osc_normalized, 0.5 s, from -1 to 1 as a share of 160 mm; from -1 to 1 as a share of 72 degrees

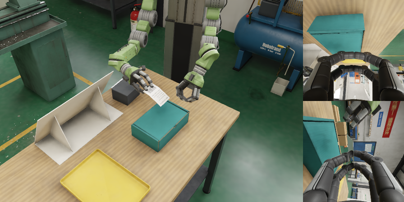R 716 8 199, 47 87 -14, 6 12 99, 0, tips 18 -4 145, 18 6 145, -18 6 146, -18 -4 146. L 702 180 155, 59 -29 -75, 43 90 -1, 0, tips 18 6 130, 18 -4 130, -18 -5 131, -18 5 130. Base. Camera 1652 340 1018, -70 -24 -67, -32 95 0

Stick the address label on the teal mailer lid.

[0.120, 0.283, -0.353, -0.001, 0.006, -0.005, 1.00, 0.000, 0.000, 0.000, 0.000, 0.000, 0.000, 0.000, 0.000, 0.000, 0.000, 0.000, 0.000, 0.171, -0.053, -0.109, -0.009, -0.024, -0.022, 1.00, 0.000, 0.000, 0.000, 0.000, 0.000, 0.000, 0.000, 0.000, 0.000, 0.000, 0.000, 0.000, 0.000, 0.000, 0.000]
